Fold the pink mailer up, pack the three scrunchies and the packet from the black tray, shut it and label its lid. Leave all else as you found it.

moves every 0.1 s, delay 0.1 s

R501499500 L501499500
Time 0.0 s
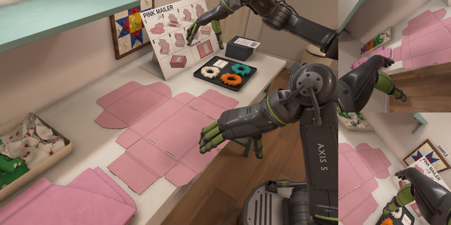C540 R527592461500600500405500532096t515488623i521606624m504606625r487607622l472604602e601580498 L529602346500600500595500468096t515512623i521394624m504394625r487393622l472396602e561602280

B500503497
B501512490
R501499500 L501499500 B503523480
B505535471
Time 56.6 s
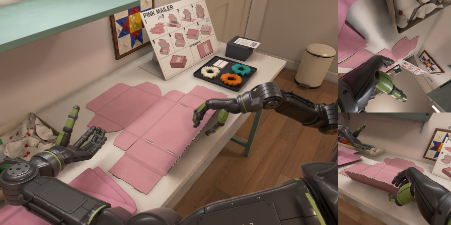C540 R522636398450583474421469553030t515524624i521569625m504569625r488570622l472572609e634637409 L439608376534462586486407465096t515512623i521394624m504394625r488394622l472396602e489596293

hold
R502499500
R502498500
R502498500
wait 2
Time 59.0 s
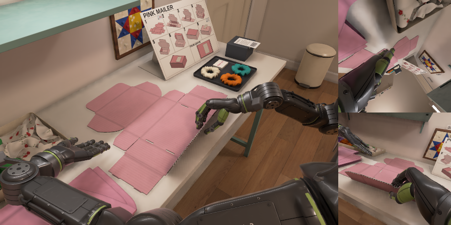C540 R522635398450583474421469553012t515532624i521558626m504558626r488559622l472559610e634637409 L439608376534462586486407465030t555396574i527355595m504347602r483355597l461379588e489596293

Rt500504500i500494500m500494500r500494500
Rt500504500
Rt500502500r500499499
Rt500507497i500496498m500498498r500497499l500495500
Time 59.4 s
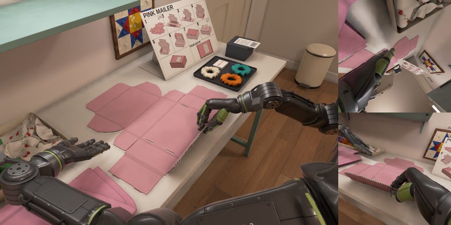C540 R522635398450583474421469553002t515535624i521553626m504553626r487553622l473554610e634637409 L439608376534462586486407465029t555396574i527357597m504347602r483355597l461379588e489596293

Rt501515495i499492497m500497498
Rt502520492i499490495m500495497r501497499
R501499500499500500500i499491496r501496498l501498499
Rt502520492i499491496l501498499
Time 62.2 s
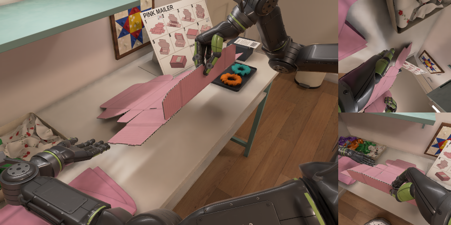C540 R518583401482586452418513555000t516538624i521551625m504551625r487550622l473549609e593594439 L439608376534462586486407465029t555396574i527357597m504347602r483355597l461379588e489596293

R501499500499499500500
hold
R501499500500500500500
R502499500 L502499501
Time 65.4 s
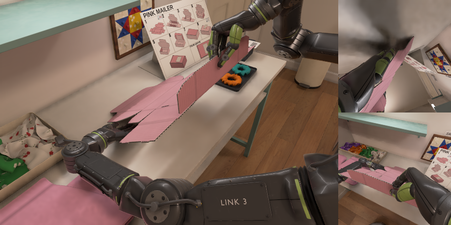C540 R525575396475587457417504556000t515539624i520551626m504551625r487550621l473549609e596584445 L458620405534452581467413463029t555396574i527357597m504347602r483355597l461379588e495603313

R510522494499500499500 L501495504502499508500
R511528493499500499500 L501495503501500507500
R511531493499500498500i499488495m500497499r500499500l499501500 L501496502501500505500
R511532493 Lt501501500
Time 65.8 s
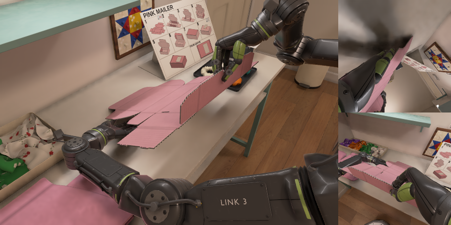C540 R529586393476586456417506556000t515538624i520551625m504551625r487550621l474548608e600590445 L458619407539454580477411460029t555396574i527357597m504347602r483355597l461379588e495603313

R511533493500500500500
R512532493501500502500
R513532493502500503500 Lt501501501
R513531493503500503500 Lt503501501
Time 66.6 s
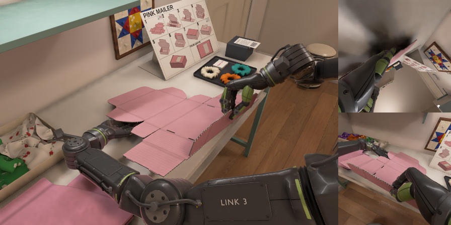C540 R537613388470587460417496556000t514538624i519551625m504551626r487550622l472549609e619610441 L458619407539454580478411460031t558397575i527357597m504347602r483355597l461379587e495603313

R508527495507500510500 Lt495498500
R505524497506500509500 Lt495498500
R503522498506500509500e526509492 Lt499499500
R503521498506500509500 Lt502501500
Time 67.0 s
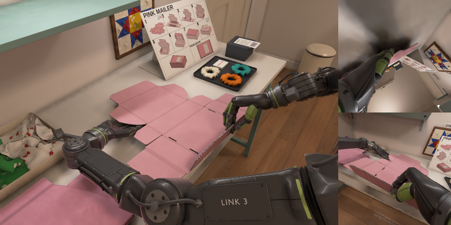C540 R540626386456584470419477554000t514538624i519551625m504551625r487549622l472549609e633618437 L458619407539454580478411460028t553395574i527357597m504347602r483355597l461378587e495603313

R504519499505500508500
R504516499505500508500 Lt498499500
R503512499504500507500 Lt499500500
R501508499503500505500 Lt501500500
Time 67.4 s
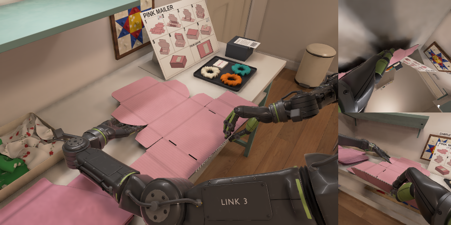C540 R541633386447581476422465552000t514538624i519551625m504551625r487549622l472549609e644621432 L458619407539454580478411460029t555396574i527357597m504347602r483355597l461378587e495603313

R501505499 Ll500500499
Lr499500499
hold
Lr500501500l500500499
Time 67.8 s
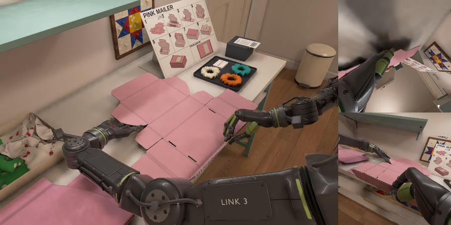C540 R541636385443579478424460551000t514538624i519551625m504551625r487550622l472549609e647622430 L458619407539454580478411460030t556396574i527357597m504347602r482355597l461380589e495603313

hold
hold
R500499500500500501500 L501498499r500500501l499497496
L502497499
R501499500
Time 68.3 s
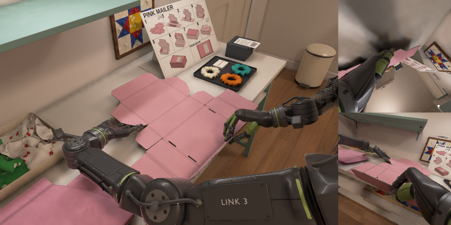C540 R541636386443579478424460551000t514538624i519551625m504551625r487550622l472549609e647622430 L458619407539454580478411460030t556396574i527356597m504347602r482355597l461382591e495603313

hold
Ll499496495
hold
Rt501509497i501493497m500499499
Rt499500500i500499500m500499500r500499500
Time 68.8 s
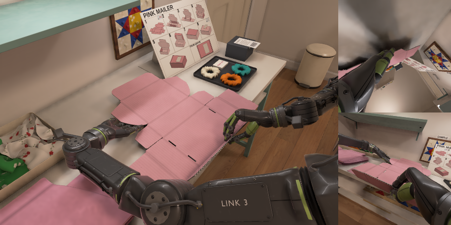C540 R541636386443579478424459551000t515538624i519551625m504551625r487550622l472549609e647622430 L458618407539454580478411460030t556396574i527356597m504347602r482355597l461379588e495603312

Rt500498500i499502500m500502500r500502500l500502500
Rt500496500i499505500m500504500r500504500l499505500
Rt500490500i499513500m500512500r500518501l499514501
Rt500485500i501516500m500514500r500514500l499518501
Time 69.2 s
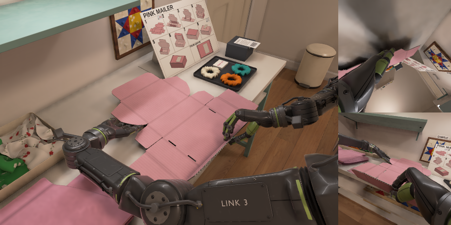C540 R541636386443579478424459551005t515535624i518555625m504554625r487553622l472553609e647622430 L458618407539454580478411460030t556396574i527356597m504347602r482355597l460379588e495603312

Rt500491500i502512500m500512500r501509499l500513500
Rt500497500m500508500r500507499l500508500
Rr500505500l501505500
hold
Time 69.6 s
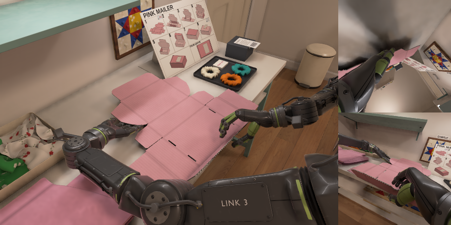C540 R541636386443579478424459551030t515524624i520569625m504568625r488568621l471569609e647622430 L458618407539454580478411460030t556396574i527356597m504347602r482355597l460379588e495603312

R499497498501501498500t500494500i501506500m500506500r500507500l501508500
R497494496502503494500
R494492493504505490500t500489500i500510500m500510500r500511500l500510500
R491493491505506487500t501488500i500512500m500512500r500512500l500511500
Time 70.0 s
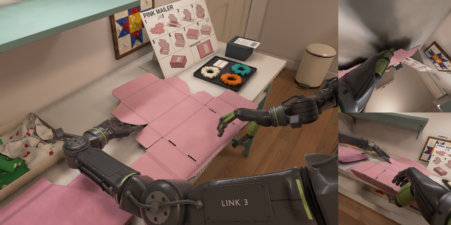C540 R540635385447583481424463553040t514519624i521574626m504574625r487575622l472578610e643623430 L458618407539454580478411460030t556396574i527356597m504347602r482355597l460379588e495603312

R488495490506505485500i500509500m500509500r500509500e446509486
R485498491508502485500t500486500i500514500m500514500r500513500l500512497
R482504491509499486500t500492500i500507500m500507500r500507500l500506498
R479510490509496486500t500485500i500512500m500515500r500512500l500511495
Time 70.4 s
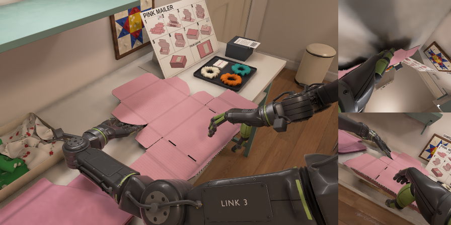C540 R534634381465593492420474554071t515504624i521590626m504590625r487590622l472592608e622627424 L458618407539454580478411460030t556396574i527356597m504347602r482355597l460379588e495603312

R480513491508495487500t500492500m500508500l500506497
R484513493508496489500t500489498i500510499m500513500r500513500l500509496
R489513495506497491500i500506499l500504498
R493513496504499493500i500506499l500503498e485496495
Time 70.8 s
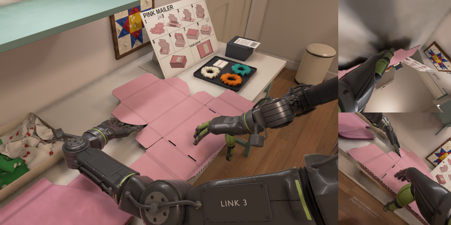C540 R527640378483599503413484546096t515491624i521602625m504603626r487604622l472602604e606626419 L458618407539454580478411460030t556396574i527356597m504347602r482355597l460379588e495603312

R496512499502500495500l500502499
R498510500500500496500t500499500l500501500
R500509501499500496500
R501508501498500496500l500501500
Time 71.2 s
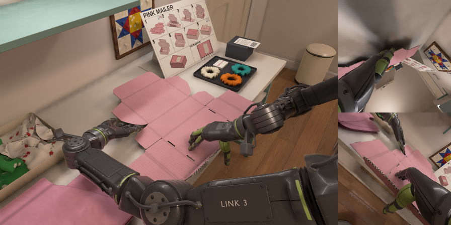C540 R525645378490599505411489545096t515488623i521604625m503606625r487607622l472604602e602625417 L458619407539454580478411460030t556396574i527356597m504347602r482354597l460379588e495603312

R501507501
Rm501499501 Lr500503503
R502506501 Lr500504504
Lr500504505
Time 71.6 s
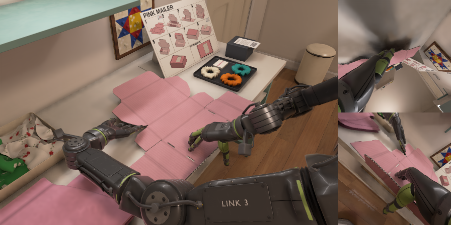C540 R525645378492600504411490545096t515488623i521604625m504606625r487607622l472603603e601625417 L458619406539454580478411460030t556396574i527356597m504347602r483353595l460379588e495603312

Lr499503504
hold
Lr500505505
Rm501500502 Lr500505506
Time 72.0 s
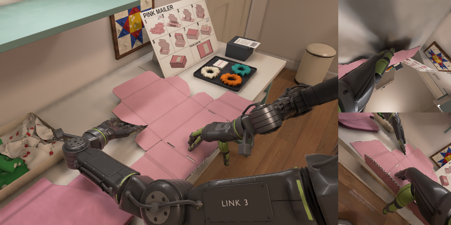C540 R525645378491600505411490545096t515488623i521604625m504606625r487607622l472603603e601625417 L458619406539454580478411460030t556396574i527356597m504347602r482353595l460379588e495603312

hold
Rt501500500 Lr500504505
hold
hold
Rt499500500m501499501
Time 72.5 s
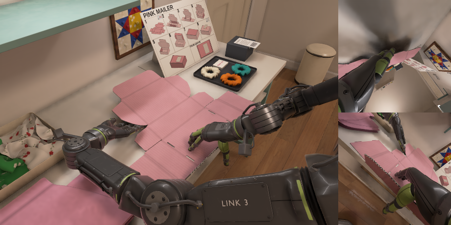C540 R525645378491599505411490545096t515488623i521604625m504607625r487607622l472604603e601625417 L458619406539455580478411460030t556396574i527356597m504347602r482355597l460379588e495603312

Rt499500500
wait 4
Lr500505504
hold
hold
Lr500505505
hold
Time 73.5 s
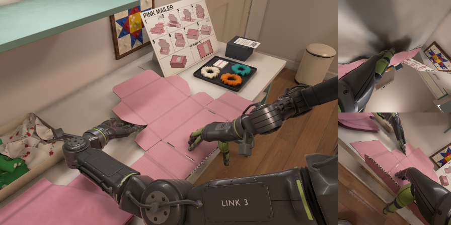C540 R525645378491599505411490545096t515488623i521604625m504607625r487607622l472604603e602625417 L458618407539454580478411460030t556396574i527356597m504347602r483356598l460379588e495603312

hold
hold
Lr500504505
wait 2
Lr499503503
Lr499502502
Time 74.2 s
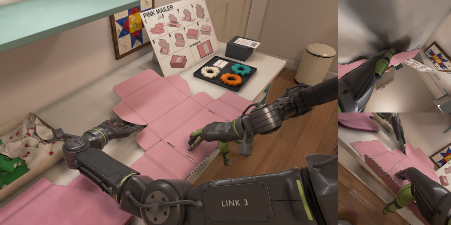C540 R525645378491599505411490545096t515488623i521604625m504607625r487607622l472604603e602625417 L458619406539455580478411460030t556396574i527356597m504347602r483357599l460379588e495603312

hold
hold
hold
Lr500502503
hold
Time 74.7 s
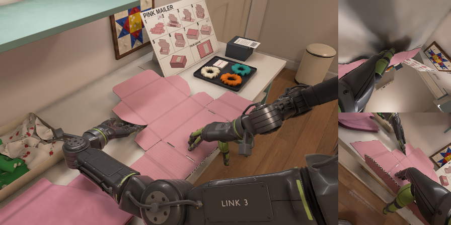C540 R525645378491599505411490545096t515488623i521604625m504607625r487607622l472604603e602625417 L458618406539454580478411460030t556396574i527356597m504347602r482356598l460379588e495603312

hold
Lr499503504l500501500
Lr499504505
Rm501498501
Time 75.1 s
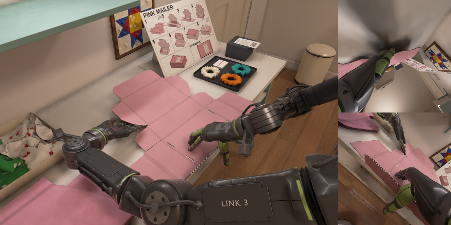C540 R525645378491600505411490545096t515488623i521604625m504607625r487607622l472604603e602625417 L458619406539455580478411460030t556396574i527356597m504347602r482353596l461380589e495603312

Lr500507507l499496495
Lr500507507
Rm501498502 Lr500505505
Lr499501501
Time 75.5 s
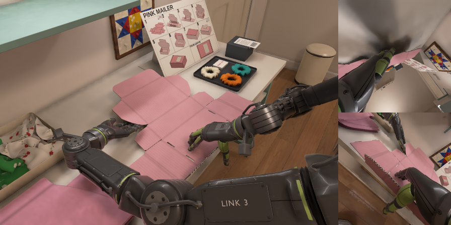C540 R525645378491599505411490545096t515488623i521604625m504607625r487607622l472604603e602625417 L458619406539455580478411460030t556396574i527356597m504347602r483357600l461380589e495603312

hold
Lr499501501
Rm501497501
hold
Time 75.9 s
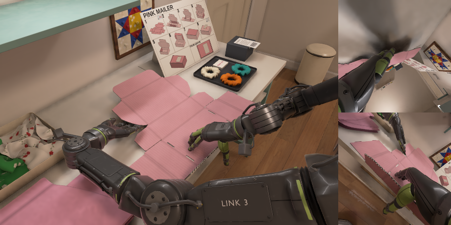C540 R525645378491599505411490545096t515488623i521604625m504607625r487607622l472604603e602625417 L458618407539455580478411460030t556396574i527356597m504347602r482355597l460380588e495603312

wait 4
Lr499504504
hold
hold
hold
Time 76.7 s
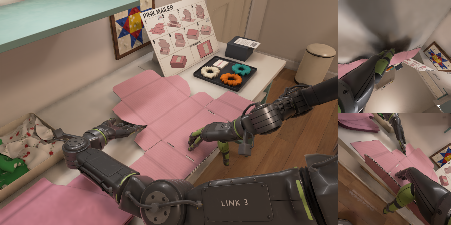C540 R525645378491600505411490545096t515488623i521604625m504607625r487607622l472604603e602625417 L458619407539454580478411460030t556396574i527356597m504347602r482355597l460379588e495603312

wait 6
Rm501496501
hold
R502506500t500503501i500498500m501492501r500497500l500498501
R500506501m501491502
R498505503t500505501i500496500m500491501r500493500l500496502 Lr499503504
R496506504t500503501m500493501r500496500l500497502
R494506505i500494499m500487500r500489500l500495502 L502498500500501500500r499503504
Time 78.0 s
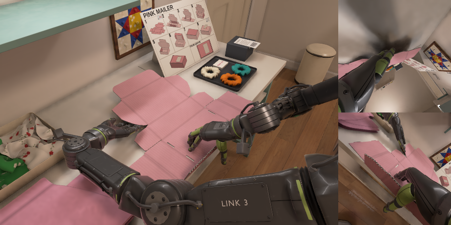C540 R524645379491599505411490545095t515491624i521599626m504603625r487602622l473599605e601625417 L458618407539454580478411460030t556396574i527356597m504347602r482355597l460379588e495603312

R493506506m500493500r500490500l500496502 L504495500501503503500
R493507507i500496498m500488501r500490499l500492503 L506493499502505507500r499503503
R494507507i500493499m500494501r500496500 L509491498504508510500r499502502
R496507505i500496500m500495501r500496500 L511490496505510512500r498503503
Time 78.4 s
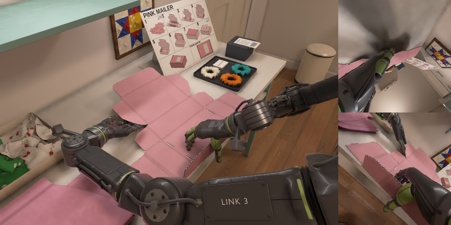C540 R520645381491600504411490545081t515492624i521588626m504589624r487589621l473591609e600624418 L460617406547456577483411459030t556396574i527356597m504347602r483354597l460379588e495602313

Rt500508502m500500501r500495500l500497500 L512489496505511512500r499504505
R502508502 L513489496505511512500r498505506
Rt500509501i500499500m500501501r500495500l500496500 L514489495505511512500
L514488494506512512500r498504504
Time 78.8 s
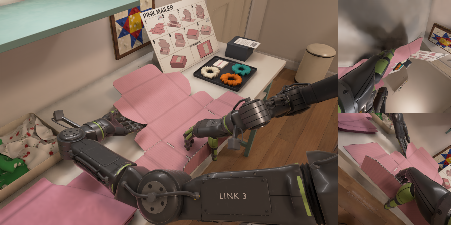C540 R519645381491600504411490545072t515497626i521584625m504584624r487585622l473586609e599623418 L465614404564460566492412454030t556396574i527356596m504347602r483354596l460379588e493599315

L513488493506512512500
R503508502t500502500i500498501m500500501r500498500l500498500 L513488494506512511500r498504504
Rt500502500i500497501m500500501r500498500l500498500 L513489493506513511500r499505505
Ri500497500m500500501 L514490492507513511500t499500500i500502503r501504504
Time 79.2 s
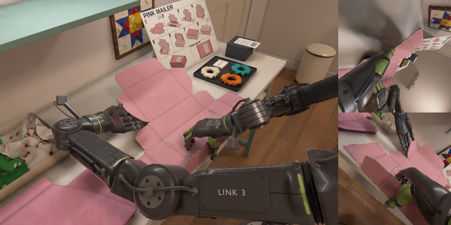C540 R518645381491600504411490545065t515503626i521583625m504583625r487581622l473583609e599623418 L471609400582469548500416446031t556396574i527355595m504346601r480357599l460379588e492596316

Rl500499500 L513492491507512511500i500503504r502500500
Rt500501500m500500501r500499500l500499500 L512494491507513511500i500503504m500502502r502497497
Ri500497500r500498500 L512495491507514510500t500500501i499505505m500502503r501496496
Rt500501499l500499500 L512497492507514510500t499500501i499505506
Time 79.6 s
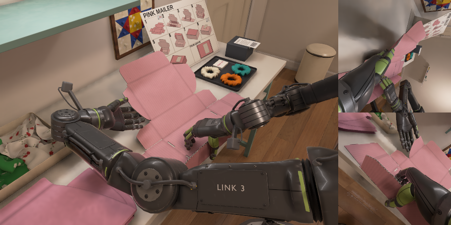C540 R518645382491600504411490545062t515505626i521582625m504581624r487580622l473581609e599623418 L475607395592479532503421439031t555396574i528354593m504346601r482358600l460379588e491593317

L512498492506514510500t500500501i499506506m500502503
Rt500502499i500497500m500500501r500499500l500498500 L512498491506514510500i499506506m500502502
Rt500503500i500495500m500498501r500497500l500497500 L513499491507514509500i498506507m500503503
Rt500504500m500497501r500496500l500496500 L512499491507514509500t501500499i499505506m500500499
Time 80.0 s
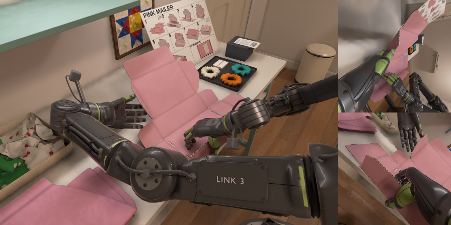C540 R518645382491600504411490545060t516506625i520581625m504580624r488578622l473579609e599623418 L480607390599494510503429430030t555396575i527356595m504348603r482355597l460379588e491590320

Rt500505500i501494500 L512500492507515509500i499505506
Rt500507500i501493500m500497501 L511501492507515509500t500500499i500505506
Rr500499500l500499500 L511502492507515509500m500499499
Rt499503500i500495500 L509504491507515509500i501501502
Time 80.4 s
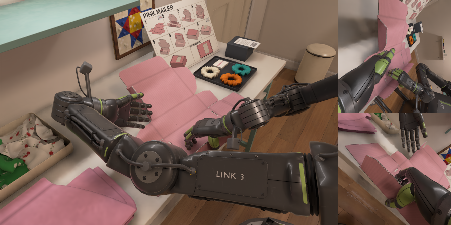C540 R518645382491599504411490545059t516506625i521581625m504580624r488574622l473576609e599623418 L483608386599506492498436423029t556396574i525358599m504347602r482355597l460379588e491588322

Rt499501500i500496500 L507506491507514508500i501497497
Rt499500500m500498501 L506506492507513508500i501497496
Rt499500500i500497500 L505505493505511507500l500501500
Rt499500500 L504504495504508505500
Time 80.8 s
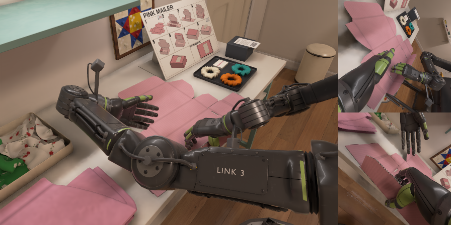C540 R518645382491599504411490545060t516505625i521580625m504580625r488574622l473576609e599623418 L486611382594520473489444418029t555396574i527358599m504347602r482355597l460379588e491587323

Rt499499500
Ri500498500 Ll499496495
hold
hold
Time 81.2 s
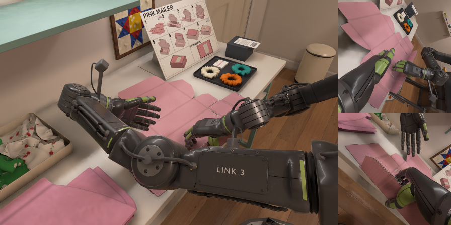C540 R518645382491599504411490545061t515504625i521580625m504580625r488574622l473576609e599623418 L486612380591526467485446417030t555396574i527357597m504347602r482355597l461381590e491587323

R505505499498501498500m500499501 L498495493499496498500e495502486
R507500498497502501500t500499500i500502501m500503501r500506500l500506500 L495491484498492496500
R509495497496503503500t500498500i500508501m500508501r500513500l500513500 L492486474496488494500
R510489497496504505500i500512500m500509500r500514500l500516498 L490482471496485492500
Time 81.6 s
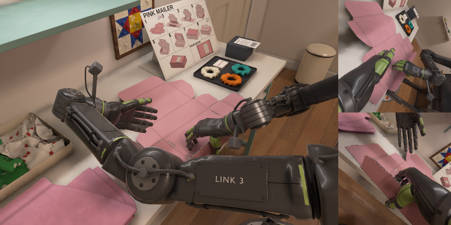C540 R520645381489599502412489547063t515504625i521581626m504583626r488577622l472579610e600624418 L485610376594521474489445417030t555396574i527357597m504347602r482355597l460380588e489589317

R510486497496504507500t500494499i500513499m500512499r500516500l500513496 L488482470495484491500
R511488497496503508500t500500499i500503499m500503499r500506500l500503499e511503503 L487484473495484491500
R511490498496504510500t500502500m500499500 L487486478495484492500
R512491498495505512500t500506500i500494500m500494500r500495500l500494501 L487489482495484492500
